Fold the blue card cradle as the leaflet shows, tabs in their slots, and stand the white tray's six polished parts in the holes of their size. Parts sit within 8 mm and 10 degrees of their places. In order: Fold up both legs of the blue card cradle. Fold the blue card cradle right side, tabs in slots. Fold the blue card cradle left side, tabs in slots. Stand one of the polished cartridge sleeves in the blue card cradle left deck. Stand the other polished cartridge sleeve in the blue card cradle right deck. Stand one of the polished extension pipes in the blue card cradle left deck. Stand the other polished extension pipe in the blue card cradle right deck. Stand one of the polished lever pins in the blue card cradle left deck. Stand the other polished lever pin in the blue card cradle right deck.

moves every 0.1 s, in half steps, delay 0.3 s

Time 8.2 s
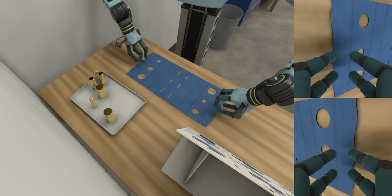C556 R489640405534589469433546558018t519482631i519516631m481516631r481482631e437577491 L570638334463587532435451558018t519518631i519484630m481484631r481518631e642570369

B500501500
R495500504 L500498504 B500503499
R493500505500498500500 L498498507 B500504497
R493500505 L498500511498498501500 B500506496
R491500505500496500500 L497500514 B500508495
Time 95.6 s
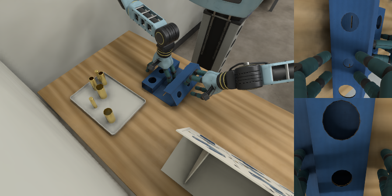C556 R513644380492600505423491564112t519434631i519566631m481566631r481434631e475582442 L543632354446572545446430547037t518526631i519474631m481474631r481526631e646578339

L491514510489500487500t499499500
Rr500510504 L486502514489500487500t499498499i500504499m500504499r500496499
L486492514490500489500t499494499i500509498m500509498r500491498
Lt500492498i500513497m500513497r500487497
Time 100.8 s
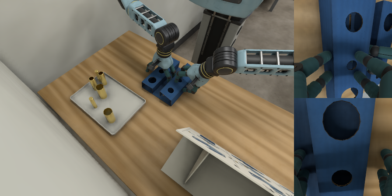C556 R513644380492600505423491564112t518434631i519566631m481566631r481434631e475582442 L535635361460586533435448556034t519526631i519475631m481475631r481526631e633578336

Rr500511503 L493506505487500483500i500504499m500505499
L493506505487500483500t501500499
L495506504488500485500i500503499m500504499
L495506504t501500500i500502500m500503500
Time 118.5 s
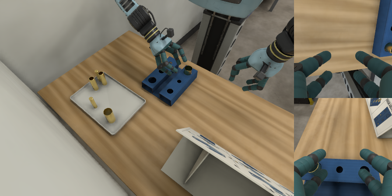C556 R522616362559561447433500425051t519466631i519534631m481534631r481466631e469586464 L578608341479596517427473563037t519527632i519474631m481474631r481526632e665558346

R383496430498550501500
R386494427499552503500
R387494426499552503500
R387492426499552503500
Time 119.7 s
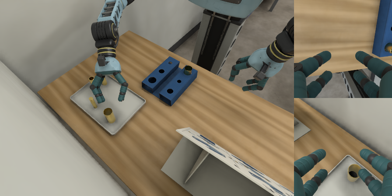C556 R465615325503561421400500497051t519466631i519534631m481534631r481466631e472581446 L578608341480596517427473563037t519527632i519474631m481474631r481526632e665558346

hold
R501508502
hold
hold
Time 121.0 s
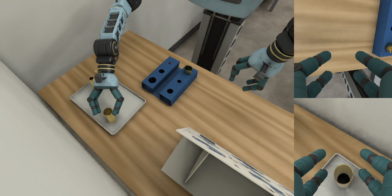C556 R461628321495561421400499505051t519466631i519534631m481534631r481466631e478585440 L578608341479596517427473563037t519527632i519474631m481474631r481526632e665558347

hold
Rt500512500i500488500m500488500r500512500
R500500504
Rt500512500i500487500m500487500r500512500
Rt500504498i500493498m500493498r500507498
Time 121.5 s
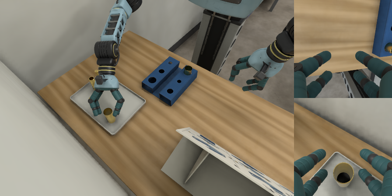C556 R461629321495561421400499505051t519467631i519534631m481534631r481466631e478585440 L578608341479596517427473563037t519527632i519474631m481474631r481526632e665558347

Rt500513495i500480492m500479492r500521492
Rt500522490i500467483m500464482r500536482
Rt500526486i500462475m500456472r500544472
R501494502499502498500t500516491i500476484m500457473r500542474
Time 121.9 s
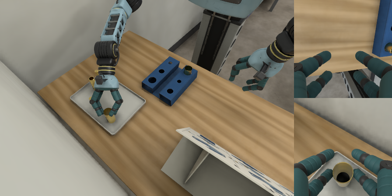C556 R460629322495561421400499505024t519480630i519520630m481523631r481477631e478585440 L578608341479596517427473563037t519527632i519474631m481474631r481526632e665558347

R501476502t500510495i500485491m500462478r500537479
R501454502t500507497i500489494m500466482r500533483
R501432502500500500500t500506498i500492496m500469485r500530486
R501416504t500504499i500494497m500471487r500528488
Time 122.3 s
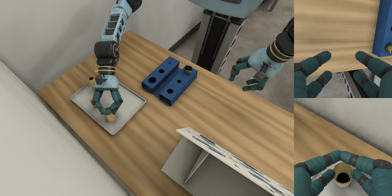C556 R460629321495561421400500506000t519492625i519502623m481522631r481479630e478585440 L578608341479596517427473563037t519527632i519474631m481474631r481526632e665558347

R505410509500498500500t500503499i500495498m500473488r500526489
R514410516500494500500t500502499i500496498m500474489r500525490
R537428537500488500500i500497499m500476490r500523491
R563448560500482500500t500501499i500498499m500477490
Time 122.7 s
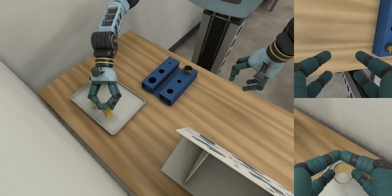C556 R461616322495560421400500506000t519491626i519503624m481522631r481478631e475580441 L578608341479596517427473563037t519527632i519474631m481474631r481526632e665558347

R581474581500476500500i500499499m500477491r500522491
R592490592502472499500t500501500m500478492r500521492
R596500597502470499500t500502500i500498499m500477491r500522491
R596502597502470499500t500503499i500496498m500475490r500524490
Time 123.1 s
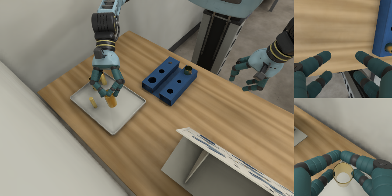C556 R469606330501560420400499498000t519491626i519504625m481522631r481478631e469578450 L578608341479596517427473563037t519527632i519474631m481474631r481526632e665558347

R596504597501470497500i500497499m500476490r500523491
R597504596501470497500t500502499i500498499m500477491r500522491
R597506594501470497500t500501499
R591510590500470500500t500501500i500499500m500478492r500521492
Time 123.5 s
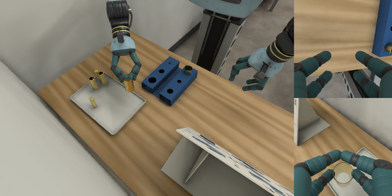C556 R483606344512561421401499484000t519491627i519504624m481522631r481478631e467579461 L578608341479596517427473563037t519527632i519474631m481474631r481526632e665558347

R571522572500476500500t500501500
R550538550502482499500
R527552528
R511556513t500501500m500479492r500520493
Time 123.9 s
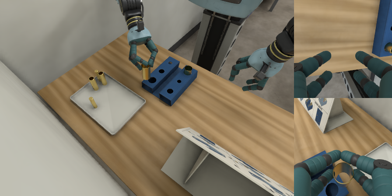C556 R499607360525560424405499468000t519491627i519504625m481522631r481478631e465579474 L578608341479596517427473563037t519527632i519474631m481474631r481526632e665558346

R503542508t500500499i500499500
R501520504t499500500i500500499m500480493r500519493
Ri500501500m500481493r500518493
R501500502t500501500i500500499m500479493r500520493
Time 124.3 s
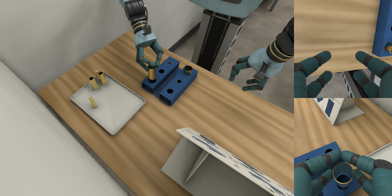C556 R504615364529561426407499463000t519491627i519504625m481522631r481478631e466581478 L578608341479596517427473563037t519527632i519474631m481474631r481526632e665558346

Ri500499500m500479492
Rt500501499i500498499r500521492
hold
R501500502i500499500r500520493
R501508502i500499500r500521493
R501516502t500502499i500498499m500477491r500522491
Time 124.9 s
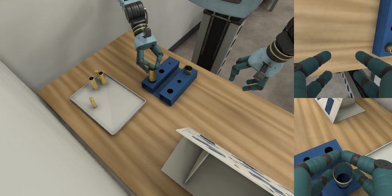C556 R503617365529561427407500462000t518490627i519505625m481522631r481478631e466582479 L578608341479596517427473563037t519527632i519474631m481474631r481526632e665558346

R501516502i500497499
hold
hold
hold
hold
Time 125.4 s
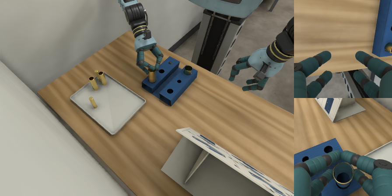C556 R503619364529561426407500462000t518491626i519504625m481522631r481478631e467583479 L578608341479596517427473563037t519527632i519474631m481474631r481526632e665558346

R500500504
hold
R498502505
R499506503
R499510503
R503514501
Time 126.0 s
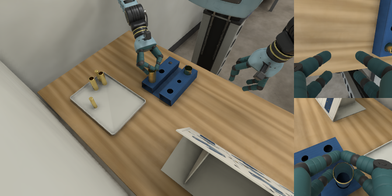C556 R503620365529561426407500462000t518491626i519504625m481522631r481478631e467583479 L578608341479596517427473563037t519527632i519474631m481474631r481526632e665558346

R503514501
R503512501e499498498
R501512502
R499512503
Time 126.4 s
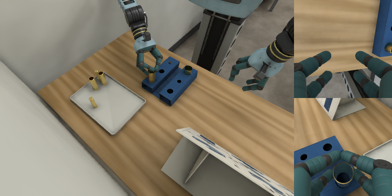C556 R503622365529561427407500462000t518491626i519504625m481522631r481478631e467583479 L578608341479596517427473563037t519527632i519474631m481474631r481526632e665558346

R499514503
R499512503
R501512502
R501512502
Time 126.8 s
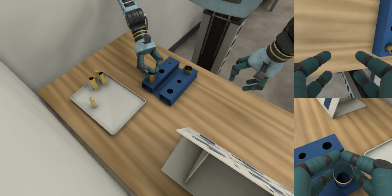C556 R503624365529561427407500462000t518491626i519504625m481522631r481478631e467583479 L578608341479596517427473563037t519527632i519474631m481474631r481526632e665558346

R501512504
R501512504
R501514504
R501514504
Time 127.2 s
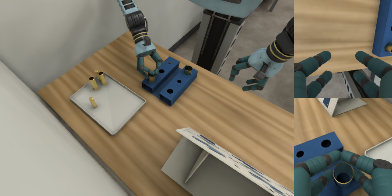C556 R503626365529561426407500463000t518491626i519504625m481522631r481478631e467584479 L578608341479596517427473563037t519527632i519474631m481474631r481526632e665558346

R503514503
R503512503i500498499
R501510502
hold
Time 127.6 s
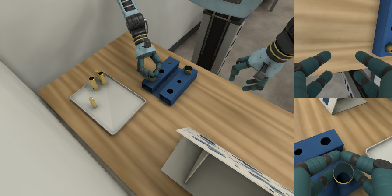C556 R503629365529561426407500462000t518491626i519504625m481522631r481478631e468585479 L578608341479596517427473563037t519527632i519474631m481474631r481526632e665558346

R501498502
hold
hold
hold
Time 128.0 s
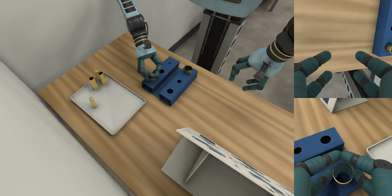C556 R503630365529561426407499462000t518491626i519504625m481522631r481478631e468585479 L579608341479596517427473563037t519527632i519474631m481474631r481526632e665558346

hold
hold
hold
hold
Rt500501500i500499499m500478491r500521492
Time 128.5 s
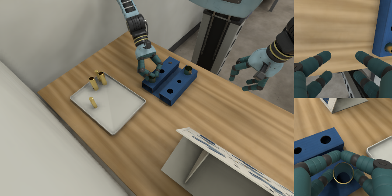C556 R503630365529561427407499462000t518491626i519504625m481522631r481478631e468585479 L578608341479596517427473563037t519527632i519474631m481474631r481526632e665558346

Rt500493502i500508503m500488496r500511496
Rt500483504i500521506m500502499r500498500
Rt500480504i500526506m500509500r500491501
Rm500509500r500490500
Rr500492500
Rm500503500r500497500
hold
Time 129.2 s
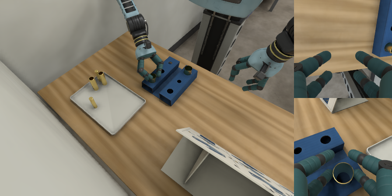C556 R503630365529561427407500462028t518476630i519520630m481525631r481475631e468585479 L578608341479596517427473563037t519527632i519474631m481474631r481526632e665558346

R499490503
R499470503
R499446503
R497428503497502499500
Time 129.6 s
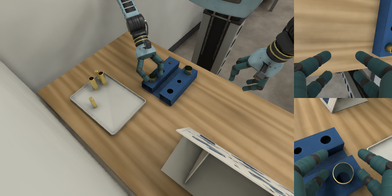C556 R503630365529561427407500462045t518470631i519531631m481531631r481469631e468585479 L578608341479596517427473563037t519527632i519474631m481474631r481526632e665558346

R482428502498508501500
R449446502498522501500
R416466499500536500500
R390484498499548498500
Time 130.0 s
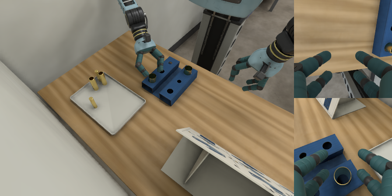C556 R503621365529561426407500463045t518469631i519531631m481531631r481469631e467583479 L578608341479596517427473563037t519527632i519474631m481474631r481526632e665558346

R378490498500554500500
R371496497500556500500
R368496495500556500500
R370496495498556501500
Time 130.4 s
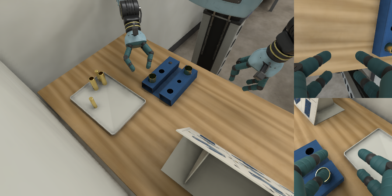C556 R488615364513561422401500483045t518469631i519531631m481531631r481469631e466580482 L578608341479596517427473563037t519527632i519474631m481474631r481526632e665558346

R371494497501558502500
R371494497499558503500
R373496498501558502500
R379500496498556501500
